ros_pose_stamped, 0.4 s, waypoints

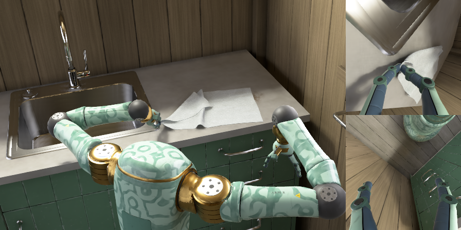R 302 -257 987, 0 0 -100, 0 100 0, 83, tips 0 -50 96, 0 49 97. L 424 234 946, 71 7 -70, 69 7 72, 0, tips 0 1 96, 0 -5 100. Camera -764 -604 1856, 71 47 -52, 51 -86 -7
right_pose: {position: {x: 0.3022, y: -0.2571, z: 0.9866}, orientation: {x: 0.000, y: -1.000, z: 0.001, w: 0.001}}
right_gripper: {position: 0.0832}
right_thumb: {thumb_x: 0.0000, thumb_y: -0.0495, thumb_z: 0.0964}
right_index: {index_x: 0.0000, index_y: 0.0490, index_z: 0.0969}
left_pose: {position: {x: 0.4236, y: 0.2338, z: 0.9457}, orientation: {x: 0.619, y: 0.681, z: 0.289, w: 0.262}}
left_gripper: {position: 0.0000}
left_thumb: {thumb_x: 0.0000, thumb_y: 0.0005, thumb_z: 0.0964}
left_index: {index_x: 0.0000, index_y: -0.0052, index_z: 0.0997}

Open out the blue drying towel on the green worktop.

right_pose: {position: {x: 0.3021, y: -0.2570, z: 0.9866}, orientation: {x: 0.000, y: -1.000, z: 0.000, w: 0.001}}
left_pose: {position: {x: 0.4121, y: 0.2482, z: 0.9360}, orientation: {x: 0.619, y: 0.682, z: 0.289, w: 0.262}}
left_gripper: {position: 0.0002}
left_thumb: {thumb_x: 0.0000, thumb_y: -0.0121, thumb_z: 0.0892}
left_index: {index_x: 0.0000, index_y: 0.0183, index_z: 0.0854}
